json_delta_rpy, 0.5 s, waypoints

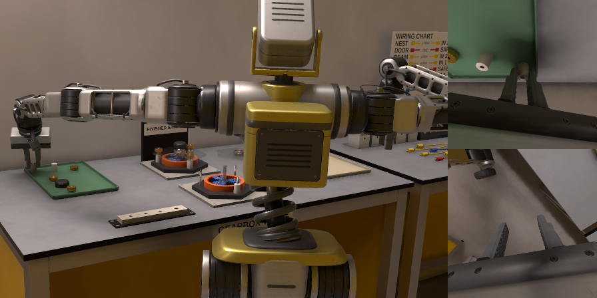R 319 -330 1021, 0 0 -100, 100 0 0, 50. L 475 692 882, 40 7 -91, -19 98 0, 17. Base. Camera -1325 172 1409, 97 -3 -25, -2 -100 4

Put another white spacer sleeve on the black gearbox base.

{"right": {"position": {"x": 0.1, "y": -0.1, "z": -0.1}}, "left": {"position": {"x": -0.3, "y": -1.3, "z": 12.5}, "rotation": {"roll": 0.0, "pitch": 0.2, "yaw": -0.2}, "grip": 0.00}, "base": {"forward": 0.2, "left": 0.1, "turn_left": 0.0}}
